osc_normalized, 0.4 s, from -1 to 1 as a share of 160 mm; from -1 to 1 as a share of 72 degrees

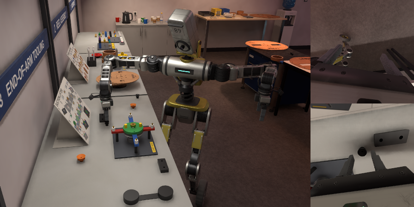R 358 -416 63, 1 0 -100, -81 -59 0, 48. L 199 470 187, 0 0 -100, 99 15 0, 110. Base. Camera 1658 371 877, -85 -30 -43, -35 94 2

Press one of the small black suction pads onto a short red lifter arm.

[0.000, 0.001, -0.222, 0.000, 0.000, 0.000, 0.13, 0.000, 0.000, 0.000, 0.000, 0.000, 0.000, -1.00, 0.000, 0.000, 0.000]
